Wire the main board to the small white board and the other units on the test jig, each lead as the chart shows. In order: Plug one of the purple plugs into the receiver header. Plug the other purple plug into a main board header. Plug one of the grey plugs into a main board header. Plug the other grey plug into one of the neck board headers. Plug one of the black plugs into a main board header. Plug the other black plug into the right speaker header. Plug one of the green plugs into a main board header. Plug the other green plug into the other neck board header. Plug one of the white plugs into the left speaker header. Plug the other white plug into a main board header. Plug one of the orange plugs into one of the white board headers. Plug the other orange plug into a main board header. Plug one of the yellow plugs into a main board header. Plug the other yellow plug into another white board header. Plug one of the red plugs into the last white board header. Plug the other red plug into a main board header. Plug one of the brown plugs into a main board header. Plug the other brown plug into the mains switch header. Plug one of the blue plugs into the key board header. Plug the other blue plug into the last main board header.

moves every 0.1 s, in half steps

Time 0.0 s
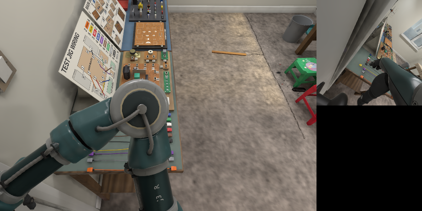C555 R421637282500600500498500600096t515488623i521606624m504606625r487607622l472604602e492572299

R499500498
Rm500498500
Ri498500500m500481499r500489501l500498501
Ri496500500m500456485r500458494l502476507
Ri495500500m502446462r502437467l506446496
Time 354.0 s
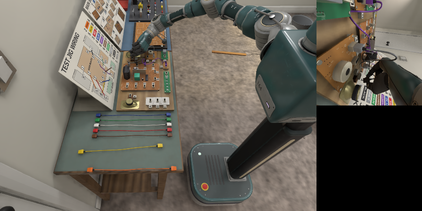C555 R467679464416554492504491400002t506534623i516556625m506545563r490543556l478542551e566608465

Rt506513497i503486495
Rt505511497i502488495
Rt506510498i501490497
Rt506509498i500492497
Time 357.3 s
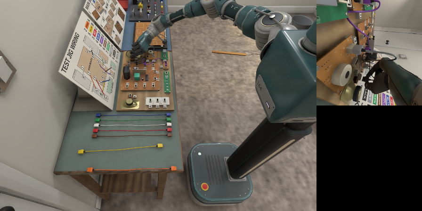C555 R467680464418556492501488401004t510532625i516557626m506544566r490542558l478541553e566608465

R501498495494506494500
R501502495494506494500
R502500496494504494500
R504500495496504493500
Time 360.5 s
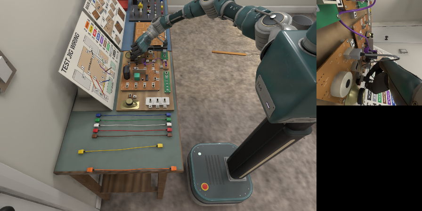C555 R466682463421561493495482402004t510532625i516558626m506544566r490542558l478541553e565608464

hold
hold
hold
hold
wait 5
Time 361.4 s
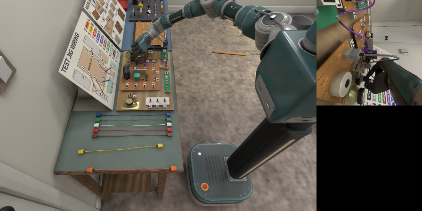C555 R467682463421561493495483402004t511532625i516558626m506544566r490542558l478541553e565608464

hold
Rt504510497i501491497r500499501
Rt505515496i502486495r500499500
R502500499t505519494i503482493m500501499r499500499l500500499
R502502499497502499500m500501498r499501498
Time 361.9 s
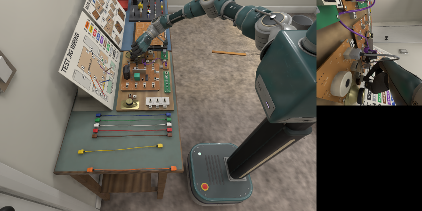C555 R467682463421561493495482402003t511533624i517558626m506545566r490542558l478541553e565608464

Rm500501497l500501498
R502502499r500501498
R502504499
R502504499498500501500
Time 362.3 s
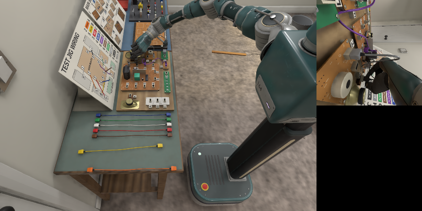C555 R466682463421561493494481402003t510534624i517558626m506545563r490543556l478542551e564609464

R502504499
R504506500497502499500
R504508500
R504508500497502499500
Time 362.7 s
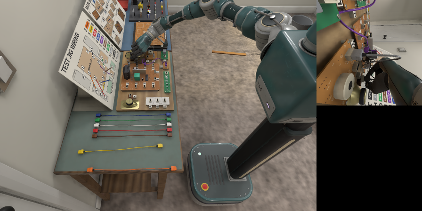C555 R466683463421561492493479403003t509534624i517558626m507545563r490543556l478542551e564610464

hold
R505508501
R505510501499500498500
hold
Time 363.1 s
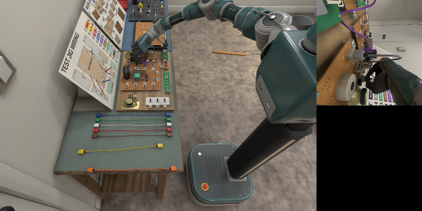C555 R466683463421561491493477403002t508535623i517559626m506545563r490543556l478542551e564610463

hold
hold
Rt509515496
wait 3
R503508501499502498500t509516495i502480492
hold
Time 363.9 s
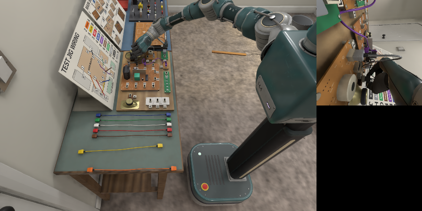C555 R466683464421561491492476403002t508535624i516559626m507545563r490543556l478542551e563611463

R503508501499502498500t510517495
hold
R502508499498500497500
R502508499498502497500
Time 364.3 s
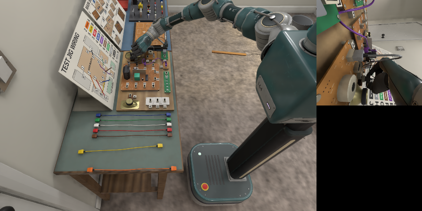C555 R466683464422561491492474404002t508535624i515559626m507545563r490543556l478542551e563611463

R502510499498502497500
hold
R500510500498502497500
hold
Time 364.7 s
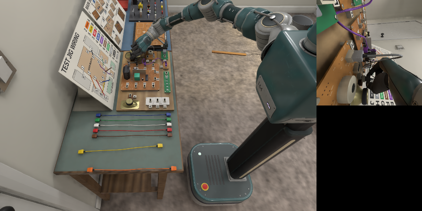C555 R466683464422562490490473404002t508535623i515559626m507545563r490543556l478542551e563611463

hold
R502500499500500500500
hold
R499502498
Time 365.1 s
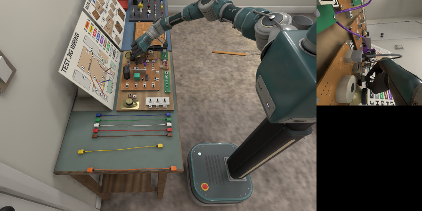C555 R466683464422562490490472404002t509535624i516559626m507545563r490543556l478542551e563611463

hold
R501502497
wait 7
R501504497
hold
R502506496
R503508498
hold
R503508498
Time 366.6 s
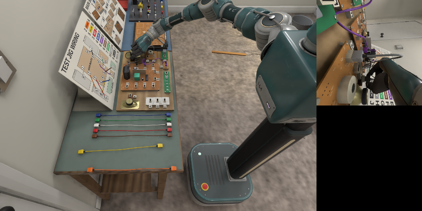C555 R466683464422562490490472404002t509535624i516559626m507545563r490543556l478542551e563611463

R502510496
hold
R503512498
hold
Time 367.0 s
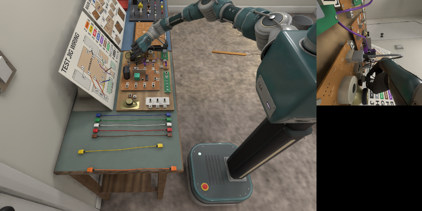C555 R466683464422562490490472404002t508535624i516559626m507545563r490543556l478542551e563612463

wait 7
R505512497
hold
R506510499
R508510498
hold
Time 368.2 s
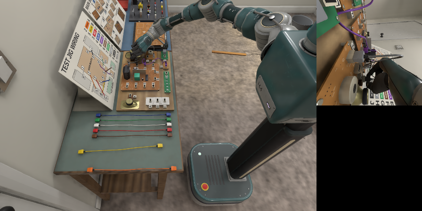C555 R467683464422561490490472404002t508535624i516559626m507545563r490543556l478542551e563612463

R508510498
Rt508517494
R508506498
hold
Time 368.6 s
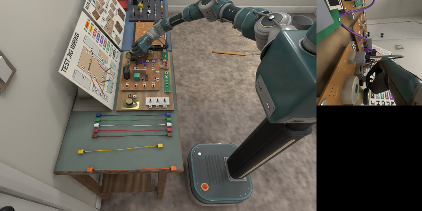C555 R467684464422562490490472404002t508535623i516559626m507545563r490543556l478542551e564612463

hold
hold
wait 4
R505504497504498500500
R505502497509496499500
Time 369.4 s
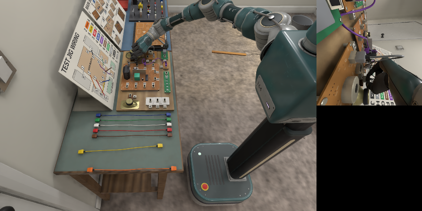C555 R467684464422562491491474404002t508535623i516559626m507545563r490543556l478542551e564611463

R505500497511496498500
R503500498509496499500
R503498498509496499500
R503498498509496499500
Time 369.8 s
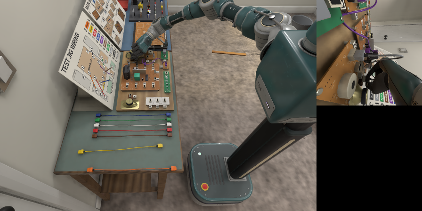C555 R467684464422562492494480402003t510534624i516559626m507545563r490543556l478542551e564610464

R502498496509496499500
R502496496509498499500
hold
hold
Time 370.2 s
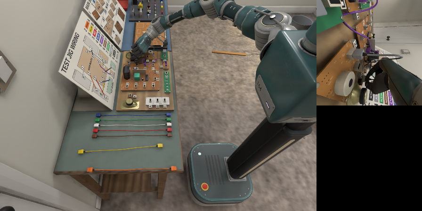C555 R467683464422563494495485401003t511534624i516558626m507545563r490543556l478542551e565608464

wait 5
R503496498
hold
R503496498
hold
hold
hold
R503496498
hold
hold
Rt505517495i503483494m500500501
Rt504508498i501492497m500500503r500499504l500500502
Rt504498500i500503499m500497507r500497508l501497505
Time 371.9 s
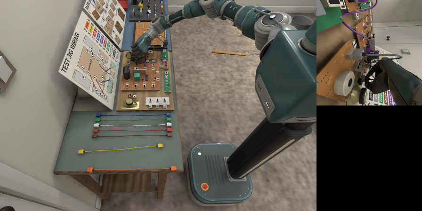C555 R467683464422563494495485401004t512533624i516558626m507545564r490543557l478542551e565608464

Rt503495500i499507499m500497507r500498506l501497507
Rt503495500i499507500m500499507
Rt502496500r500500502l500500504
Rt502496500i500502500r500500502l500500502
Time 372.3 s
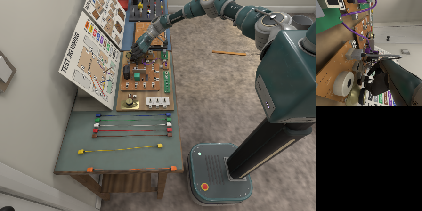C555 R467683463422563494495485401009t515530624i515566626m507543573r490540563l479539558e565608464

Rm500501502r500500502
Ri500499500r500500502
Rt501495501
hold
Rt501495502
Rt501495502
R504496500
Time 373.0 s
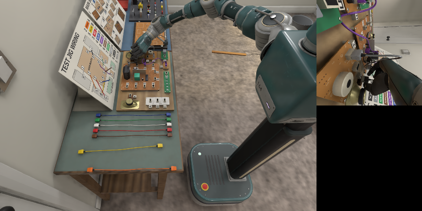C555 R467683463422563494495485401010t515529624i515565626m507544575r490540566l479539560e565608464

R506490499t501495501
R511480498502498499500
R515470498t500496500
R519464493506498499500
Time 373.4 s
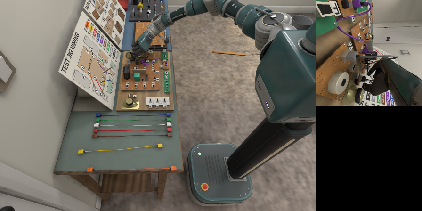C555 R469679464423563494496486401015t516525625i515565626m507544575r490540566l479539560e568605466

R524456493508496498500t499502499
R528454493510494497500t499504499
R531456494512494493500
R534458492512494493500
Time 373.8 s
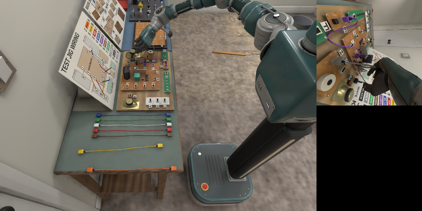C555 R474670463425566497499494400012t515527624i515565626m507544575r490540566l479539560e577599469

R537460492509494492500
R537462492508496491500
R537462492506496490500
R538462490502498492500
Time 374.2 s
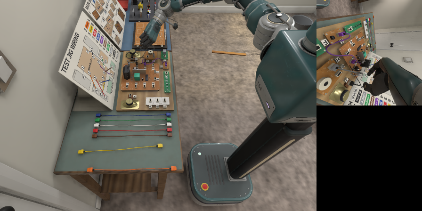C555 R482662462430571499502500400012t515528624i515565626m507544575r490540566l479539560e587595471

R540464489499500491500
R538466490499500491500
R531472489500498493500
R525480490501498495500
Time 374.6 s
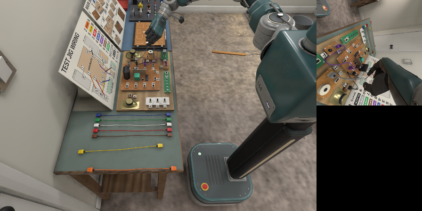C555 R490656460434575499502500400012t515528624i515565626m507544575r490540566l479539560e595594472

R518486492500500496500
R511490496
R505494497
hold
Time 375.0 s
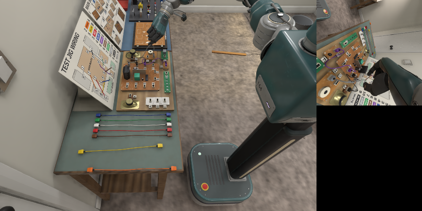C555 R493654459435576499502500400012t515528624i515565626m507544575r490540566l479539560e597593472

hold
R502494496
R502482496e498488501
R503466498e498474501
R502454499e500466500
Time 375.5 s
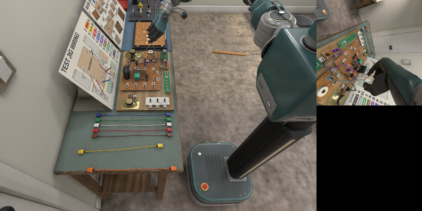C555 R493650459435576499502500400012t515528624i515565626m507544575r490540566l479539560e598590472

R501456497e498468501
R502464496e497470499
R503468498e497470499
R502468499e497470499
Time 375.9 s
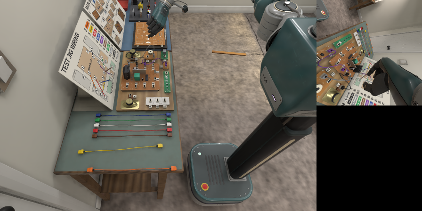C555 R493642459435576499502500400012t515528624i515565626m507544575r490540566l479539560e598583472

R502470499e496470500
R502470496e496470500
R502468496e497470499
R502468496e497470499
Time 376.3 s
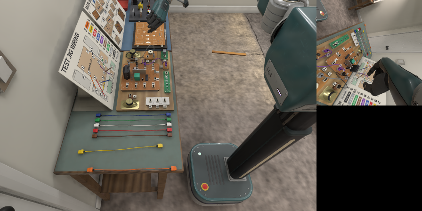C555 R493635459435576499502500400012t515528624i515565626m507544575r490540566l479539560e598577472

R502470499e496470500
R502480499e493470500
hold
R502500496
